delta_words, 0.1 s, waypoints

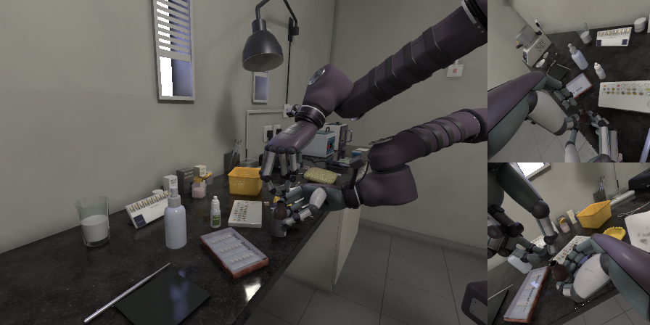R 92 251 514, -82 46 -33, -38 0 93, 27, tips 15 17 139, 21 59 141, 4 59 141, -12 53 136, -27 55 121. L 88 181 512, 0 100 0, 83 0 55, 14, tips 16 -28 139, 23 -57 140, 7 -58 140, -9 -37 58, -23 -35 52. Camera 1055, 0 23 97, 100 -2 0

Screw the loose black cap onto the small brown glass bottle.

R right 0 tipaway 0 close 15t501522495i499488495m500493497r500499500l500500500 L left 1 down 14 near 1 cw 1 close 14t502475492i498512495m499516491r500501500l500500500
